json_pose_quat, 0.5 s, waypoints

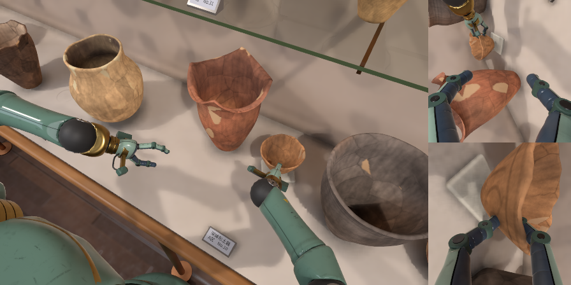R 549 -176 759, 76 8 -64, 64 -2 76, 0, tips 0 -4 95, 0 6 96. L 358 52 902, 48 -64 -60, -36 48 -80, 51, tips 0 31 96, 0 -30 97. Camera 142 -245 1434, 48 32 -81, 52 -85 -3
{"right": {"position": [0.549, -0.176, 0.759], "rotation": [0.271, 0.634, 0.647, 0.326], "gripper": 0.000, "thumb": [0.000, -0.004, 0.095], "index": [0.000, 0.006, 0.096]}, "left": {"position": [0.358, 0.052, 0.902], "rotation": [0.140, -0.284, 0.849, -0.423], "gripper": 0.051, "thumb": [0.000, 0.031, 0.096], "index": [0.000, -0.030, 0.097]}}

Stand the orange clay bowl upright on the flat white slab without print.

{"right": {"position": [0.551, -0.178, 0.742], "rotation": [0.270, 0.633, 0.637, 0.347], "thumb": [0.000, 0.017, 0.082], "index": [0.000, -0.026, 0.064]}, "left": {"index": [0.000, -0.031, 0.097]}}
